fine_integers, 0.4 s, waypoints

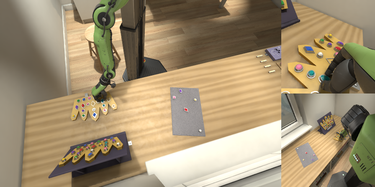R -142 -600 28, 16 -23 -96, -80 -60 1, 5, tips 16 32 124, 15 61 125, 6 44 68, -10 42 60. Base. Camera 202 -855 882, -12 40 -91, 96 29 0
-14225,-60042,2772,26631,-13325,3719,492,1587,3240,12394,1550,6071,12515,650,4392,6759,-993,4151,6021,0,0,0

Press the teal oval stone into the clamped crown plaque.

-14256,-60112,3216,26703,-13218,3728,119,1509,3424,12400,1552,5859,12513,641,4430,6770,-994,4140,5955,-5,-2,3
